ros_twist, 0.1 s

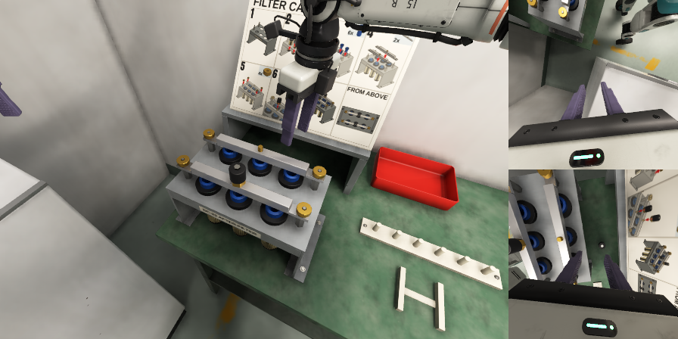R 562 -67 247, 3 5 -100, 77 -63 -1, 54. L 400 392 389, 0 0 -100, -100 -5 0, 38. Base. Head 3 49. Camera 148 4 592, 65 4 -76, 5 -100 0

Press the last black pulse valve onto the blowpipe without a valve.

right_twist: {linear: {x: 0.042, y: -0.030, z: -0.059}, angular: {x: 0.03, y: 0.06, z: -0.70}}
right_gripper: {position: 0.054}
left_twist: {linear: {x: 0.000, y: 0.000, z: 0.000}, angular: {x: 0.00, y: 0.00, z: 0.00}}
left_gripper: {position: 0.038}
cmd_vel: {linear: {x: 0.000, y: 0.000}, angular: {z: 0.00}}
head: {pan: 0.00, tilt: 0.00}
